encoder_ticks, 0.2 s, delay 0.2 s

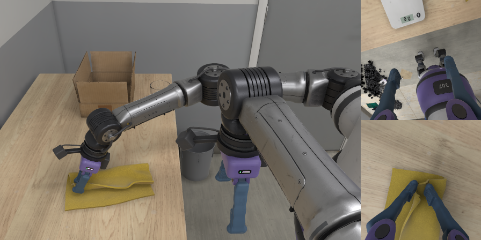R joints 86 17 -97 46 -100 61 -152, 743 -197 906, 41 1 -91, 8 -100 2, 17. L joints 116 25 -89 102 -65 96 -101, 405 71 1129, 0 0 -100, 0 -100 0, 100. Torso joints 224. Camera 528 441 1543, -7 -83 -56, -100 6 3
3032,2238,950,2568,913,2745,323,17,3364,2328,1036,3211,1313,3143,901,100,224

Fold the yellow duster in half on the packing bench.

3030,2246,952,2564,917,2743,310,7,3364,2328,1036,3210,1313,3143,900,100,224
